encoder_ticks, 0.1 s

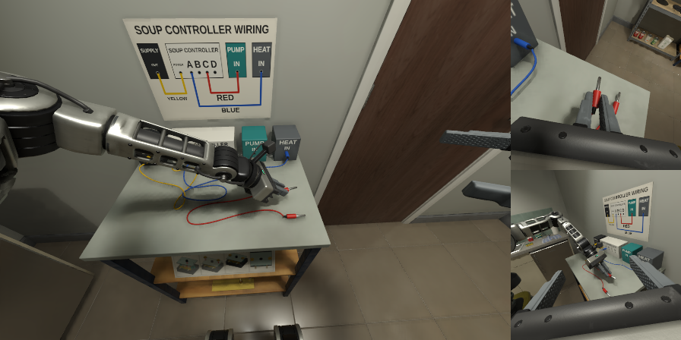R joints -13 38 59 125 -52 90 -41, 288 -313 1146, 47 87 -14, 88 -48 3, 110. L joints 96 17 -122 100 -104 13 19, 433 -99 915, 17 -71 -68, -97 -25 1, 13. Torso joints 430. Base. Camera 122 -5 1306, 71 -4 -70, -5 -100 0
1903,2477,2717,3473,1456,3067,1587,110,3142,2236,660,3181,866,2196,2264,13,430,0,0,2048

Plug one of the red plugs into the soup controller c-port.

1903,2477,2717,3473,1456,3067,1587,110,3082,2309,730,3212,705,2274,2402,0,430,0,0,2048
